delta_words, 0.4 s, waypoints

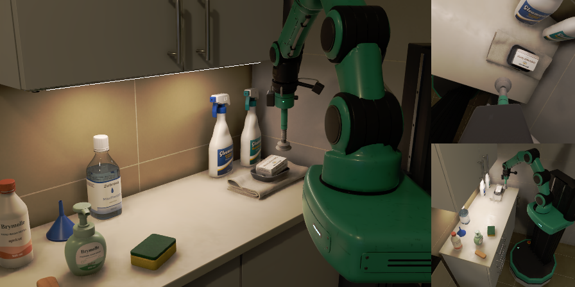R 192 384 1267, 5 98 19, 25 -19 95, 40. Camera 534, 0 28 96, 100 0 0

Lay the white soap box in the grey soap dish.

R up 2 near 2 tipaway 1
